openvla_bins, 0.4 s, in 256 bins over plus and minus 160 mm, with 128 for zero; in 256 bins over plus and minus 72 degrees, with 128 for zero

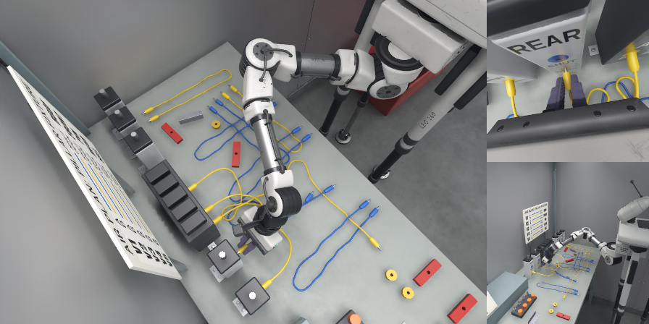R 3 234 875, -39 64 66, -61 -72 33, 13. Base. Camera 1846, -3 -39 -92

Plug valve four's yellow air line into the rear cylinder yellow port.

119 133 126 128 128 128 0 128 128 128
